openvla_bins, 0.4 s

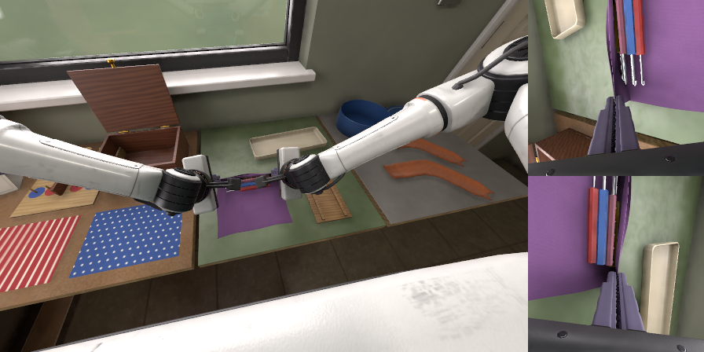R 38 -10 590, -19 -3 98, -6 -100 -4, 2. L -151 13 552, -3 -4 100, 20 98 5, 2. Base. Head -10 52. Camera 495, 0 -62 -79

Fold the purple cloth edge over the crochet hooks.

129 136 123 151 125 133 9 131 142 125 149 122 128 0 128 128 128 128 128
